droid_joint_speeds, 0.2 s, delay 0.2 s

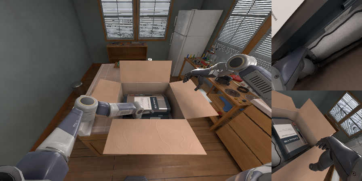R joints 66 92 -74 75 102 -65 -21, 578 -352 1317, 9 5 -99, 87 48 10, 70, tips 15 4 124, 21 89 126, 4 89 125, -13 89 122, -28 92 108. L joints 0 72 -113 55 86 -60 60, 461 -25 961, -57 0 -82, -82 0 57, 0, tips 15 -39 123, 16 -56 124, 6 -44 66, -10 -41 58, -21 -40 53. Torso joints 805. Base. Head 0 41. Camera 118 -2 1674, 75 0 -66, 0 -100 0

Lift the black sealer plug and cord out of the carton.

[0.01, -0.01, 0.00, 0.02, 0.00, 0.01, 0.00, 0.27, 0.000, 0.000, 0.000, 0.000, 0.000, 0.000, 0.000, 0.000, 0.000, 0.000, 0.000, 0.000, 0.000, 0.000, 0.000, 0.06, 0.23, -0.05, 0.25, 0.12, -0.08, 0.12, 1.00, -0.006, 0.003, 0.006, 0.002, 0.000, -0.007, 0.000, -0.005, -0.007, 0.001, -0.005, -0.006, -0.002, -0.005, -0.005, 0.004, 0.000, 0.000, 0.00, 0.00, 0.00]
